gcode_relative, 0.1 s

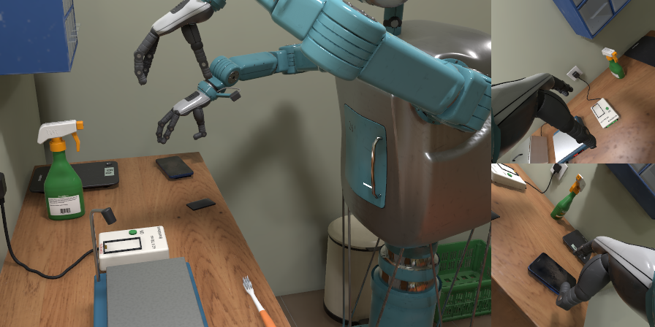R 505 -368 90, 16 3 -99, 97 19 16, 80, tips 17 12 109, 21 105 124, 4 109 126. L 570 59 357, 0 0 -100, -100 0 0, 96, tips 15 12 123, 21 -106 124, 4 -106 125. Camera 686 1003 548, -24 -90 -36, -97 25 0

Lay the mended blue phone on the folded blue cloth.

T1 G91 G1 X-4.4 Y-0.1 Z10.4 A0.0 B0.0 C0.0 S80.4
